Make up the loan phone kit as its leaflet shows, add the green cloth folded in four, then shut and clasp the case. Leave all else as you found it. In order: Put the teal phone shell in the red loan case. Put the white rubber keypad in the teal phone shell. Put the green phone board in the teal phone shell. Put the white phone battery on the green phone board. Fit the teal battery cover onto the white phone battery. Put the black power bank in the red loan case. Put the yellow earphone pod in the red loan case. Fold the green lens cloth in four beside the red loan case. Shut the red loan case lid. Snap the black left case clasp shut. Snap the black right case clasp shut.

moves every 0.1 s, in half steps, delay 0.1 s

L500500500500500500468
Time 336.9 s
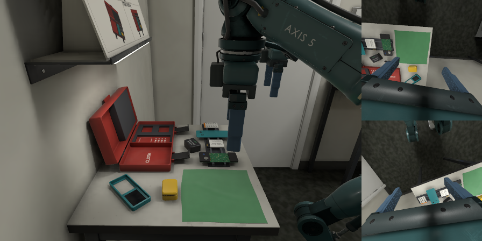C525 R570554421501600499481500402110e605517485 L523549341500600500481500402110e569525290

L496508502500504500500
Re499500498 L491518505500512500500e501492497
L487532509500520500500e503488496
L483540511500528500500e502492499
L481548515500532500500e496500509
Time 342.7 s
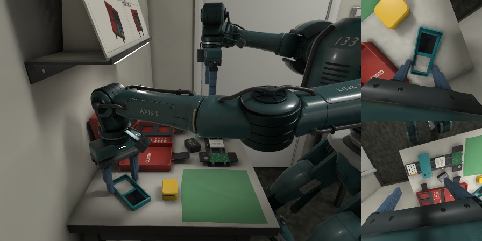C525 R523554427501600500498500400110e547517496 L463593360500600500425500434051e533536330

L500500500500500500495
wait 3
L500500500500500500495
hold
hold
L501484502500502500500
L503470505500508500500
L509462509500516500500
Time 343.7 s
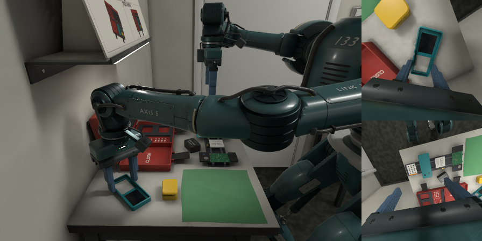C525 R523554427501600500498500400110e547517496 L464591360500600500424500434049e533535330

L515468515500526500500
L518478517500532500500
L520490521500536500500
L520498521500538500500
L518500525500538500500
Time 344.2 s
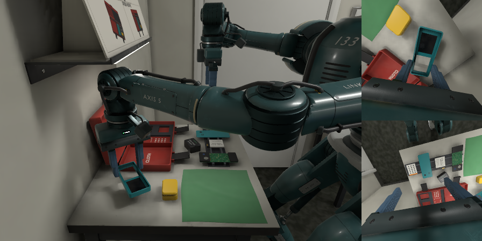C525 R523554427501600500498500400110e547517496 L468586364499600500410499456049e534534326

L518498525500536500500e500494496
L520498524500536500500
L520496521500538500500
L521498523501538497500
L521498523499536498500
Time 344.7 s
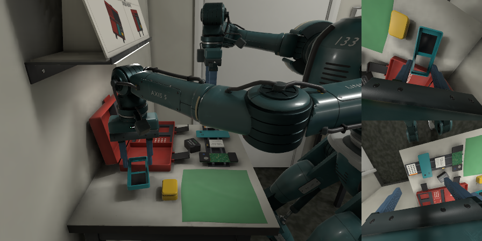C525 R523554427501600500498500400110e547517496 L473585370499600500401499485049e534534325

L520498525500536500500
L518498525500538500500
L513498525500538500500
L511500528500538500500
L509500529500536500500
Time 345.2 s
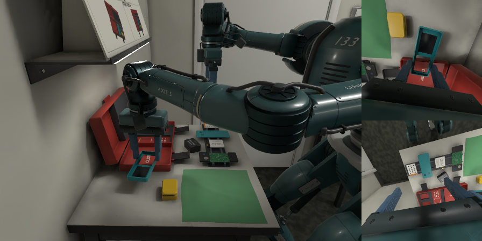C525 R523554427501600500498500400110e547517496 L478585377499600500403500523049e534534326

L507500530500536500500
L507500530500536500500
L506502528500538500500
L507502530500538500500
L504502529500538500500
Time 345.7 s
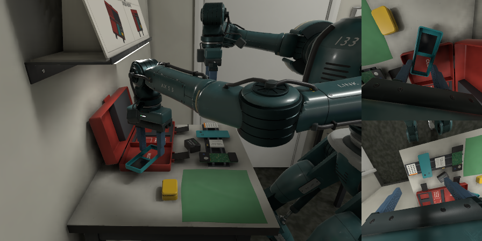C525 R523554427501600500498500400110e547517496 L480585385500600500416500554049e533534332

L505502531501536502500e495490521
L505502531501536502500e497492520
L506502533500538500500
L506504533500538500500
L505502531500536500500
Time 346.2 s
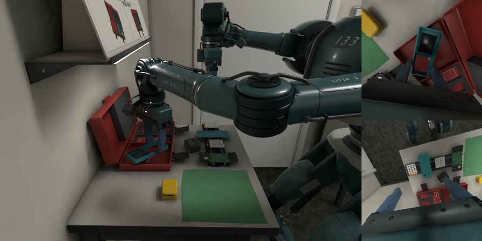C525 R523554427501600500498500400110e547517496 L482586393500600500438500579049e533533338

L504502529500536500500
L504500529500538500500
L504500529500538500500
L504500532500536500500
L504504541500536500500
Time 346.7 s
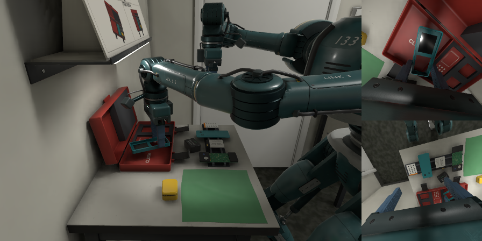C525 R523554427501600500498500400110e547517496 L483586400500600500468500595049e533533345

L504506550501536502500
L504506554501534502500
L501506552500530500500
L499508541500524500500
L499508528500516500500
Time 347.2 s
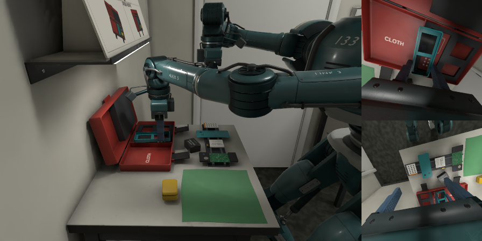C525 R523554427501600500498500400110e547517496 L484587413500600501498499600049e535533359

L500506513
hold
hold
hold
hold
L499504503
